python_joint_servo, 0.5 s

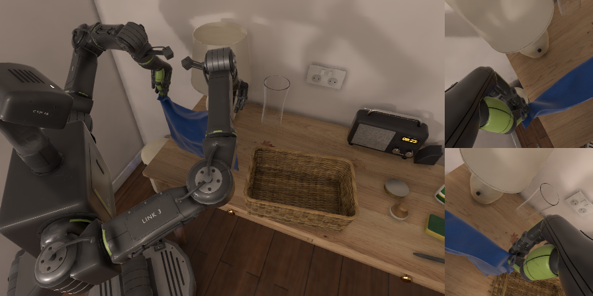R joints 104 0 -69 65 -96 85 -161, 508 115 328, -7 -8 -99, 67 73 -11, 0, tips 19 41 124, 23 56 127, 8 50 126, -13 47 122, -28 49 110. L joints 141 62 -101 124 104 -111 101, 338 279 328, -15 -15 -98, -70 -68 22, 0, tips 14 -42 123, 22 -46 124, 2 -50 126, -13 -47 121, -28 -49 109. Torso joints 330. Camera 263 -506 863, 23 64 -73, 93 -36 -3
right.servo_j([1.816, -0.003, -1.210, 1.134, -1.676, 1.490, -2.802])
right.gripper.move(0.000)
right.move_thumb(0.019, 0.041, 0.124)
right.move_index(0.023, 0.056, 0.127)
right.move_middle(0.008, 0.050, 0.126)
right.move_ring(-0.013, 0.047, 0.122)
right.move_little(-0.028, 0.049, 0.110)
left.servo_j([2.454, 1.087, -1.761, 2.156, 1.808, -1.945, 1.760])
left.gripper.move(0.000)
left.move_thumb(0.014, -0.042, 0.123)
left.move_index(0.022, -0.046, 0.124)
left.move_middle(0.002, -0.050, 0.126)
left.move_ring(-0.013, -0.047, 0.121)
left.move_little(-0.028, -0.049, 0.109)
torso.move(0.330)

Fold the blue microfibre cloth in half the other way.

right.servo_j([1.813, 0.008, -1.209, 1.117, -1.674, 1.488, -2.831])
right.move_thumb(0.021, 0.079, 0.101)
right.move_index(0.019, 0.029, 0.114)
right.move_middle(0.005, 0.038, 0.119)
right.move_little(-0.027, 0.050, 0.110)
left.move_thumb(0.021, -0.077, 0.102)
left.move_index(0.018, -0.025, 0.113)
left.move_middle(0.006, -0.036, 0.119)
left.move_little(-0.028, -0.050, 0.109)
